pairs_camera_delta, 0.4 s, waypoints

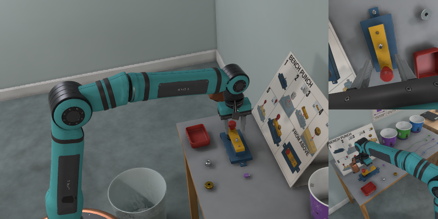R 259 71 1689, 11 77 63, -98 19 -7, 50. Camera 1228, -11 -77 -63

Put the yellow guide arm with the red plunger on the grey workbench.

position x=+4 y=+29 z=+24 rotation rx=+0.1 ry=-0.1 rz=+0.0
